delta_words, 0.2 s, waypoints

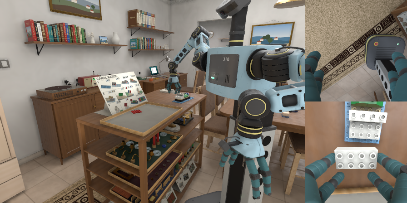R 172 321 1411, 4 100 4, 80 -1 -59, 59, tips 19 -37 131, 19 38 131, -19 28 131, -19 -29 131. L 259 352 426, 0 100 0, -30 0 96, 112, tips 19 66 131, 19 -66 131, -19 -66 131, -19 66 131. Base. Camera 421, 0 27 96, 100 2 0

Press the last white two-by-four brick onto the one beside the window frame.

R right 22 down 4 away 11 cw 3 close 15t500509499i500486498m500495499r500505499 L right 0 B500500500
